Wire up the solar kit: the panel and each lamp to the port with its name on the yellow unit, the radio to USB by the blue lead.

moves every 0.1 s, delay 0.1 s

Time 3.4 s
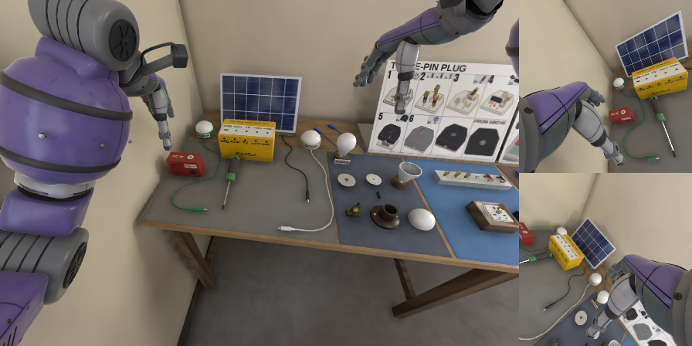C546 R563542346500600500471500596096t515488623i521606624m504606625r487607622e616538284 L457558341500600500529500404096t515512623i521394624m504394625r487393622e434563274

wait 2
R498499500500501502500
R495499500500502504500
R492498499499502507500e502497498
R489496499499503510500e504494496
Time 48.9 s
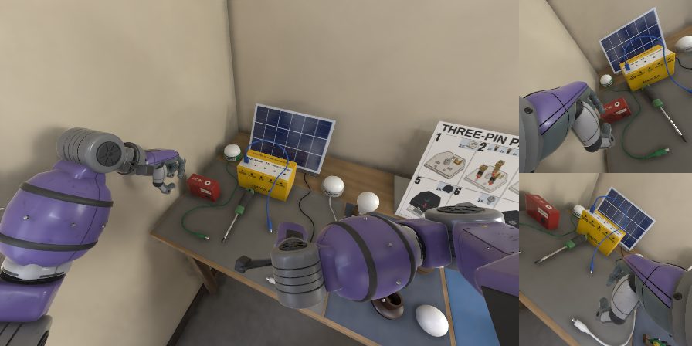C546 R520624297488599504530500595015t517526607i517569608m506543574r490541566e591579285 L451600338509600498476500403011t517471607i517435608m506457574r490460566e421583251

R502519474503509509500 L514503499499506499500
R500515484 L528507499499512499500
R499509492500501500500 L544511498499519498500
R499504497 L555514497499525497500
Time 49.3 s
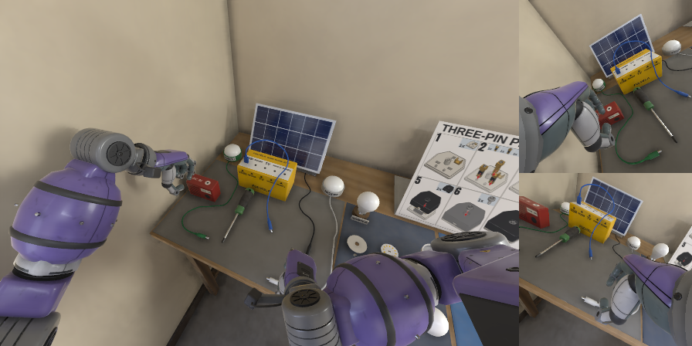C546 R520630289481598508538500593015t517526607i517569608m506543574r490541566e592583280 L462603338510599496460500408011t517471607i517435608m506457574r490460566e425584254

L558515497498529497500
L558515498498531497500
L557517498498531497500e521489525
L557520497498531497500e525487526
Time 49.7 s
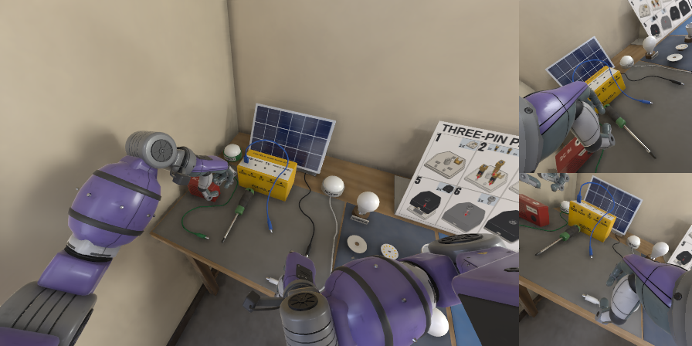C546 R520630289481598508538500592015t517526607i517569608m506543574r490541566e592583280 L486609336510599488425500434011t517471607i517435608m506457574r490460566e434582263

L553523497497530498500
L554527497497529498500
L546531498498525499500e542485523
L535532498499520499500e534481520
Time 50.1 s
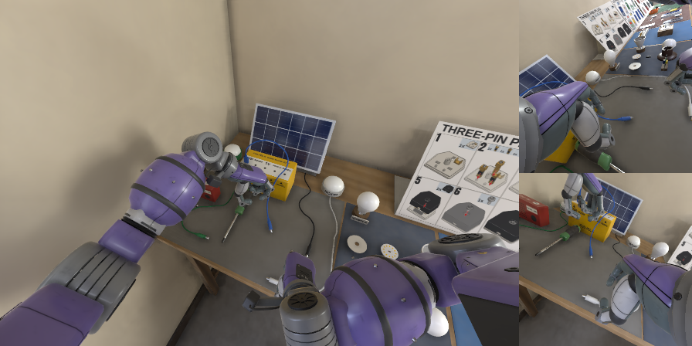C546 R520630289481598508538500592015t517526607i517569608m506543574r490541566e592583280 L507620335506598481405500469011t517471607i517435608m506457574r490460566e450576273

L518528499499512499500e521484514
L506520501e510491507
L501512501e502496503
R500500500 L500504501501500500500e499497502
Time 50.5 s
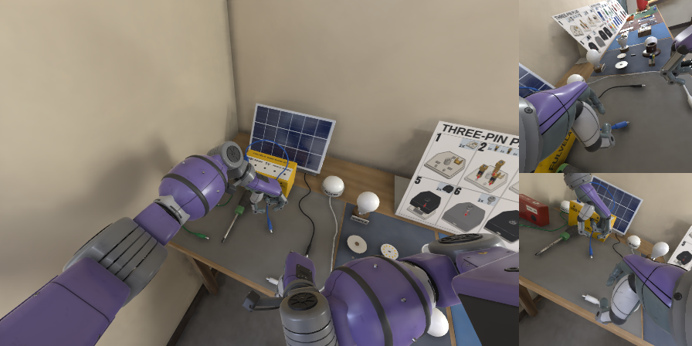C546 R520630289481598508538500592015t517526607i517569608m506543574r490541566e592583280 L512629335505598479402500480011t517471607i517435608m506457574r490460566e457571277

Le498499501
hold
hold
hold
L500504496506499502500e484509493
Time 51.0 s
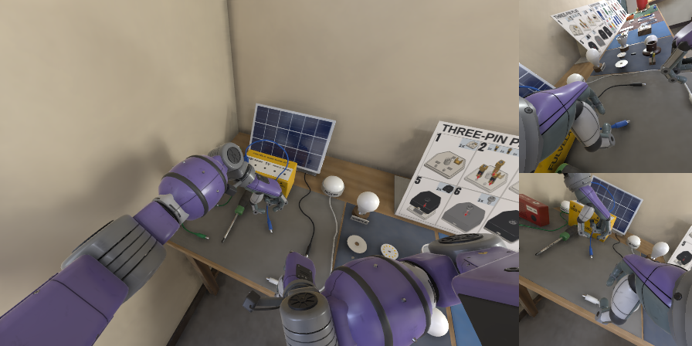C546 R520630289481598508538500592015t517526607i517569608m506543574r490541566e592583280 L512629335505598479402500480011t517471607i517435608m506457574r490460566e456570278

L501508491513498503500e470515486
L502512488517498503500e468517482
L502512491518498503500e476515482
L502515492517499504500e483516483
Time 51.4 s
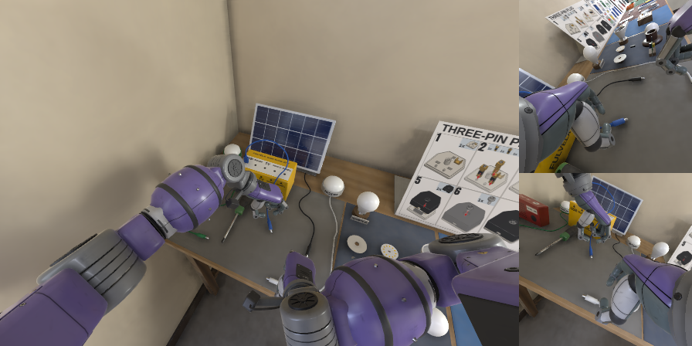C546 R520630289481598508538500593015t517526607i517569608m506543574r490541566e592583280 L513632333501600495402500478011t517471607i517435608m506457574r490460566e447575273

L501515494514499503500
L501513497508499502500
L500510499
L500507500501500500500
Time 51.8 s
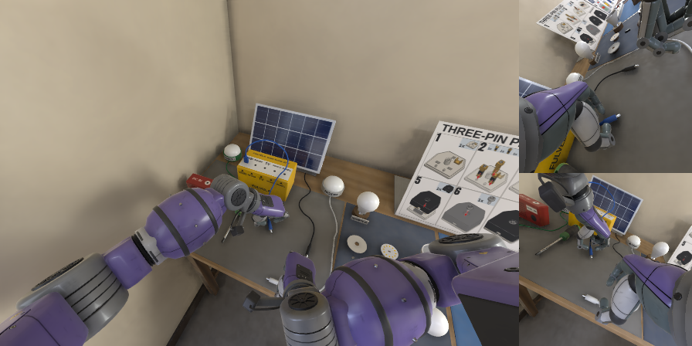C546 R520630289481598508538500592015t517526607i517569608m506543574r490541566e592583280 L513638331496599514403500476011t517471607i517435608m506457574r490460566e442581267

hold
hold
hold
Lt501495500i501505500
L500499500
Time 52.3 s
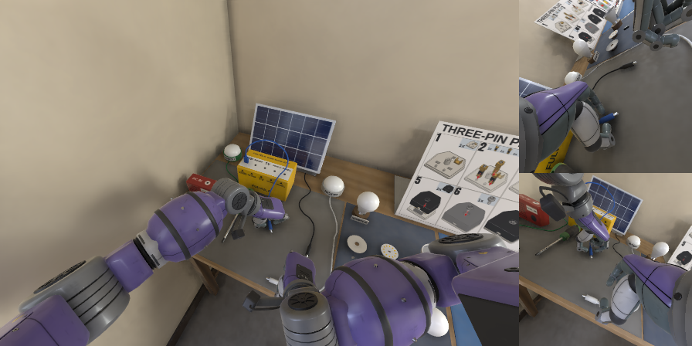C546 R520630289481598508538500592015t517526607i517569608m506543574r490541566e592583280 L513640331496599515403500476011t517471607i517435608m506457574r490460566e442581267

hold
Lt500498500i501505500
Li500505500
Lt499499500i500505500
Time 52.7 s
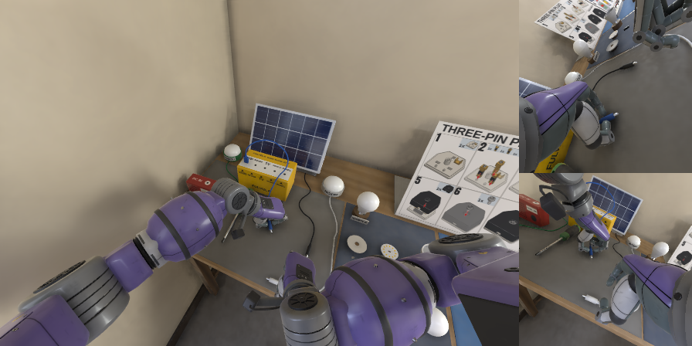C546 R520630289481598508538500592015t517526607i517569608m506543574r490541566e592583280 L513639331496599515403500476002t518466607i519441608m506457574r490460566e442581267

Lt500497500i500505500
Li500503500
Lt501498498i501503498r500500499
Lt501493495i502507495m500500498r500500497
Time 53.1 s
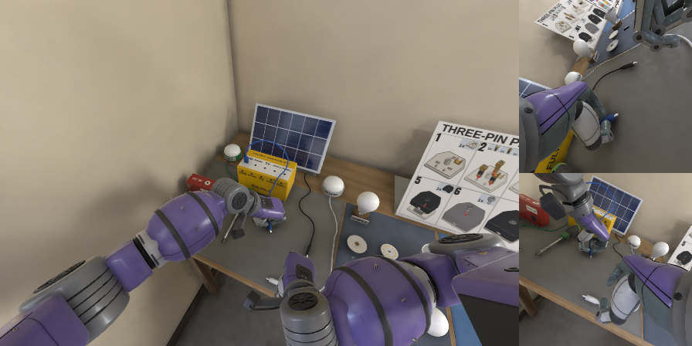C546 R520630289481598508538500592015t517526607i517569608m506543574r490541566e592583280 L513639331496599515403500476000t517465607i518444609m506457574r490460566e442581267

L500499500t502488492i503512491m500500497
L500493500501500500500t501485491i502514490m500500497r500500497
L498486501504500501500t501484491i503516490m500500497r500500497
L494477502509499502500m500500497r500500497
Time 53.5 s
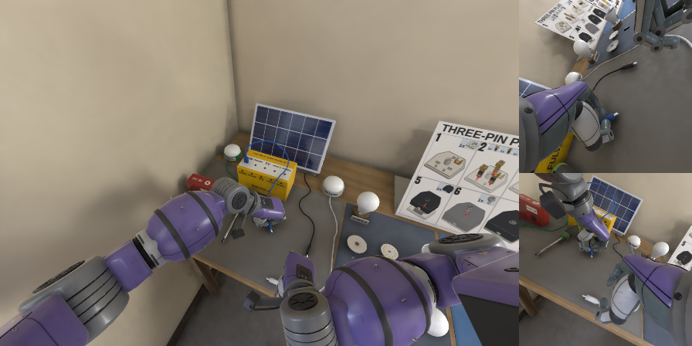C546 R520630289481598508538500592015t517526607i517569608m506543574r490541566e592583280 L513638331496599516403500476000t518465606i519445608m506457571r490460563e441581267

L489470503514498503500m500500497r500500497
L480467506518497505500m500500497r500500497
L473468510522496506500
L467473513524496507500m500500497r500499497
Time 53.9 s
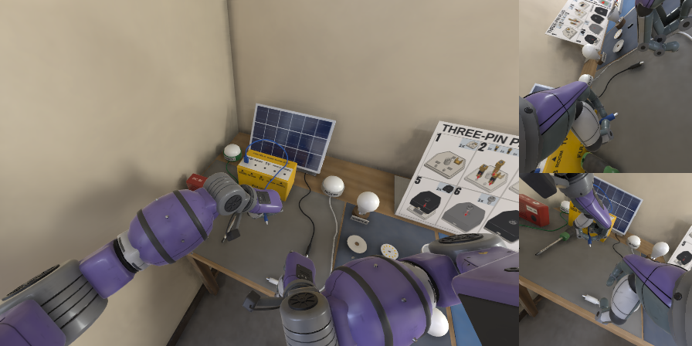C546 R520630289481598508538500593015t517526607i517569608m506543574r490541566e592583280 L506625334490593537404500473000t518465606i519445608m506457567r490459559e431580263

L465480514524497507500
L463485515524497508500
L463490516524496508500m500499498r500499499
L462492517524496508500
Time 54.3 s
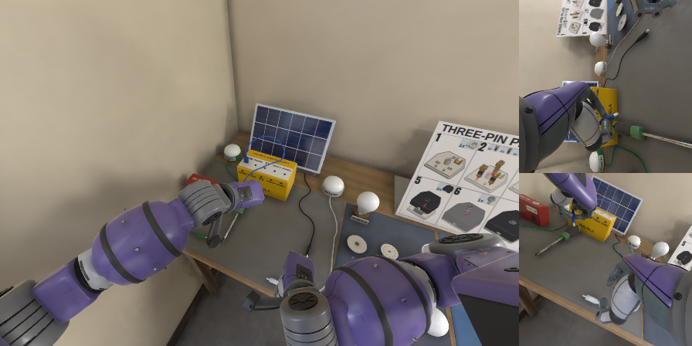C546 R520630289481598508538500593015t517526607i517569608m506543574r490541566e592583280 L491616341478573565405500468000t518465606i519445608m506457565r490458557e422581254

L462495518524497509500
L462498521524497509500
L462500525523496509500
L465502527521496508500
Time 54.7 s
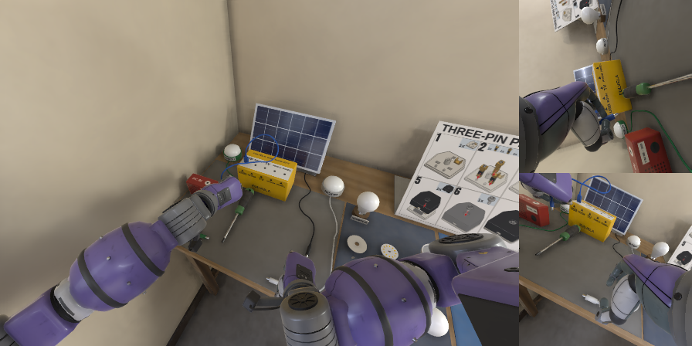C546 R520630289481598508538500593015t517526607i517569608m506543574r490541566e592583280 L475613350468544584407500464000t518465606i519445608m506456563r490458556e420587245

L470505526518497507500
L478506521511498505500
L487505515505499503500
L495502509502500501500
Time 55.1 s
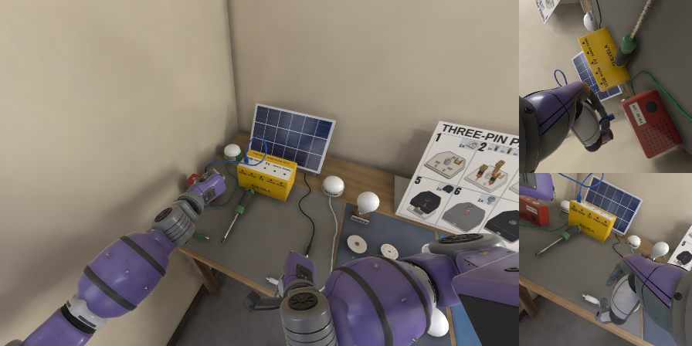C546 R520630289481598508538500592015t517526607i517569608m506543574r490541566e592583280 L463614360462523589408500460000t518464606i519445608m506456563r490458556e426591243

L498501503
hold
L500500500
hold
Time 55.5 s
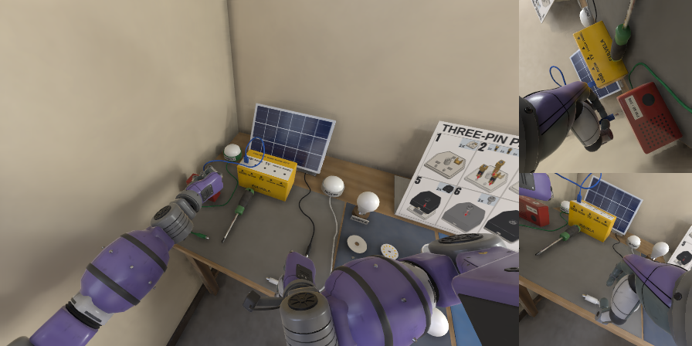C546 R520630289481598508538500592015t517526607i517569608m506543574r490541566e592583280 L462614361462522590408500461000t518464606i519446608m506456563r490458556e427591243

hold
hold
hold
hold
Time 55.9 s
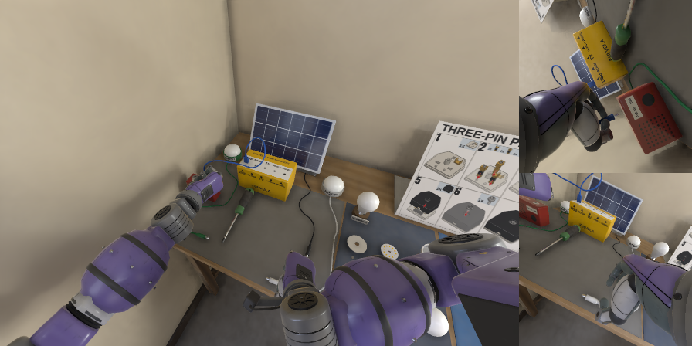C546 R520630289481598508538500592015t517526607i517569608m506543574r490541566e592583280 L462614362462522590408500461000t518464606i519446608m506456563r490458556e427591243

hold
hold
hold
hold
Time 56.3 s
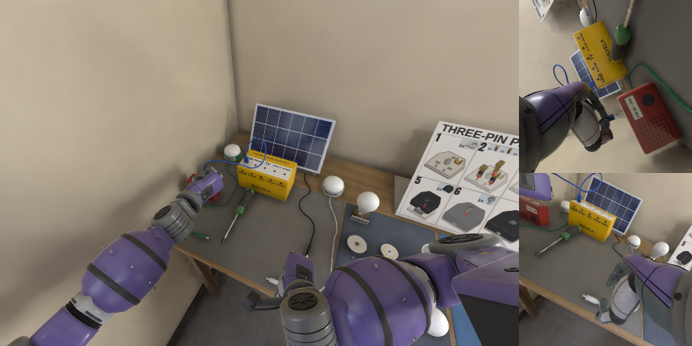C546 R520630289481598508538500592015t517526607i517569608m506543574r490541566e592583280 L462614362462522590408500461000t518464606i519446608m506456563r490458556e427591243

hold
hold
hold
L501501500502500499500
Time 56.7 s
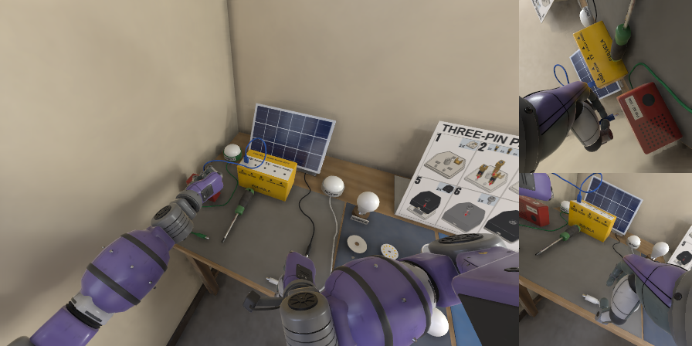C546 R520630289481598508538500592015t517526607i517569608m506543574r490541566e592583280 L462614362462522590408500461000t518464606i519446608m506456563r490458556e427591243

L501503500503500499500
L501506499
L500505500t502485492i503515489m500499499r500499499
L500505500
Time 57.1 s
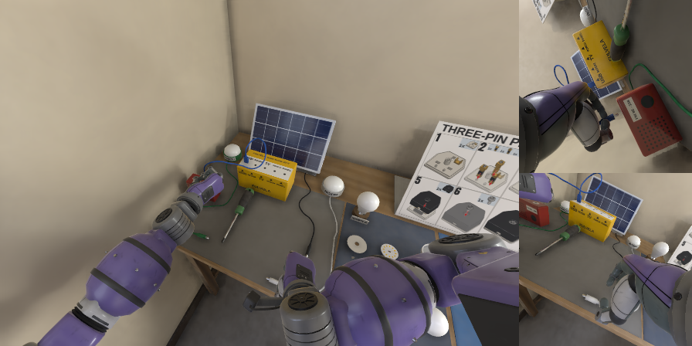C546 R520630289481598508538500592015t517526607i517569608m506543574r490541566e592583280 L463616361462520590408502461000t518464606i519446608m506456563r490458556e430594241

L499504500
L499505499
L500504500
hold
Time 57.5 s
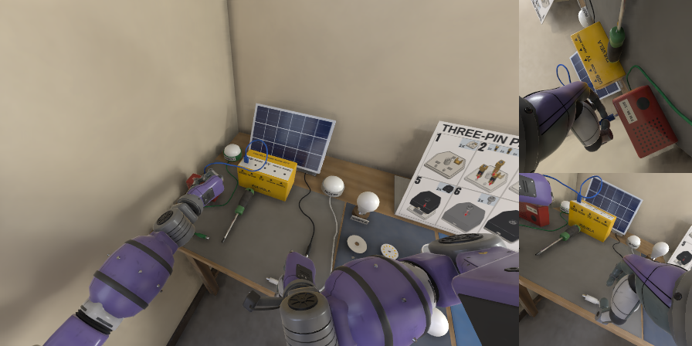C546 R520630289481598508538500592015t517526607i517569608m506543574r490541566e592583280 L462617361462520590408502461000t518464606i519446608m506455562r490457555e432595241

hold
hold
L500502500
hold
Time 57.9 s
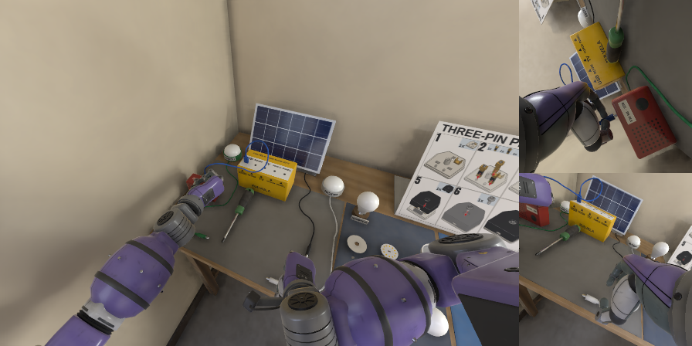C546 R520630289481598508538500592015t517526607i517569608m506543574r490541566e592583280 L462617362462520590408502461000t518465607i519446608m506455562r490457555e432595241

Lt502483490i503516487
hold
L500503500
L500505500t503483490
L500508500
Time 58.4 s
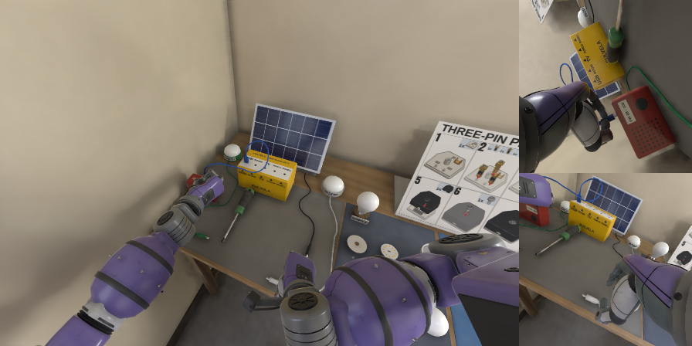C546 R520630289481598508538500592015t517526607i517569608m506543574r490541566e592583280 L462618362462520590408502461000t517465607i519446608m506455562r490457555e432595241

L500510500
L500511499
L500511499
L500509500
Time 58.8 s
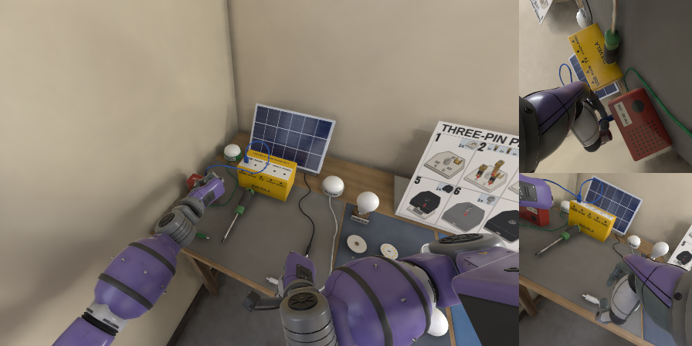C546 R520630289481598508538500592015t517526607i517569608m506543574r490541566e592583280 L463620362462519590408502461000t516465606i519446608m506455562r490457555e434596241

L500508500
L500507500
L500504499
L500503499
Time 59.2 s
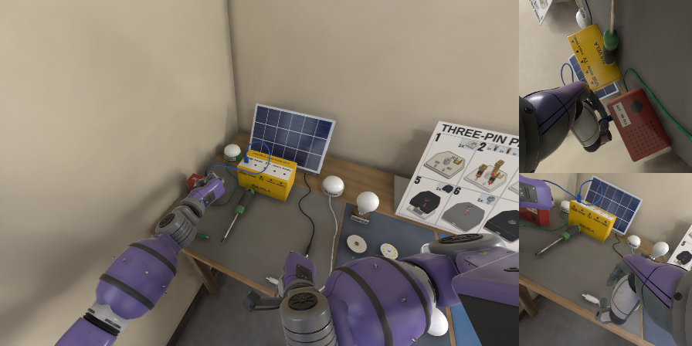C546 R520630289481598508538500592015t517526607i517569608m506543574r490541566e592583280 L463620362462519590408502461000t516465606i519446608m506455562r490457555e434596241

hold
hold
L500502500t503491496i502509494
L500501500t499500500i500501500
L500500500t499501500i499499500
